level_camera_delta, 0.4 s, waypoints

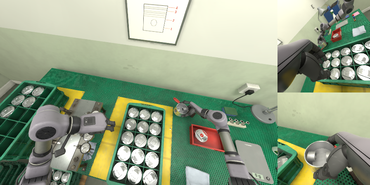R 319 706 287, -67 74 1, 2 0 100, 76, tips 14 2 124, 25 94 126, 5 93 125, -12 43 55, -28 40 51. L -151 496 101, 17 98 5, -95 17 -26, 28, tips 15 -26 125, 22 -69 125, 5 -68 125, -11 -40 66, -27 -38 59. Base. Head 0 58. Camera 829, 0 85 53, 100 0 0

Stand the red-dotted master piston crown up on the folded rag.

R486497423510458471485t505543493i498480500m500479497r500499500l500499500 L500500500500500500499t500500500i500500500m500500500r500500499l500500500 B500500500 E501500
